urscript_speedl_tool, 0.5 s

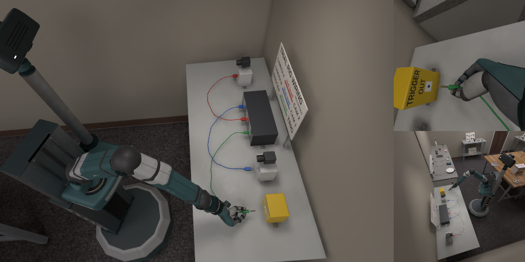R 137 1113 275, 81 43 39, 2 65 -76, 2, tips 16 35 124, 16 58 125, 6 45 63. Base. Camera 2024, -5 84 54, 100 6 0

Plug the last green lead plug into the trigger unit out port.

speedl(in_tool([0.038, -0.006, 0.062, 0.02, 0.00, 0.03]), a=5)
rq_move(255)
set_thumb([0.000, 0.000, 0.000])
set_index([0.000, 0.000, 0.000])
set_middle([0.000, 0.000, 0.000])
set_base([0.000, 0.000, 0.000])
